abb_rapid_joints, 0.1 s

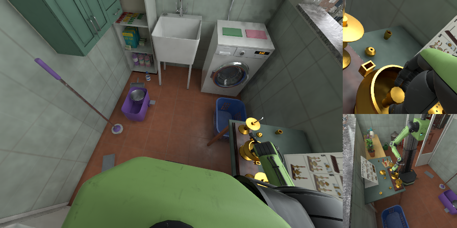R joints -20 41 102 -73 88, 344 -470 176, 3 -2 -100, 35 -94 3, 33, tips 14 22 124, 22 71 125, 5 70 124, -10 40 63. Torso joints 850. Base. Camera 114 13 886, 47 9 -88, 18 -98 0
MoveAbsJ [-19.5,41.2,101.7,-72.8,87.6], vmax, fine, tool0;
g_MoveTo 33.3;
Set_thumb [14.1,21.8,123.8];
Set_index [22.5,70.6,125.3];
Set_middle [5.1,69.7,124.3];
Set_ring [-9.7,40.4,63.1];
Set_torso [849.6];
Set_base [0.0,0.0,0.0];

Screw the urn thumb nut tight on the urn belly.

MoveAbsJ [-24.7,44.9,103.0,-59.6,71.4], vmax, fine, tool0;
g_MoveTo 33.4;
Set_thumb [15.1,24.9,123.9];
Set_index [23.4,68.5,125.3];
Set_middle [7.1,73.1,125.4];
Set_ring [-9.7,40.5,64.8];
Set_base [0.1,0.0,0.0];
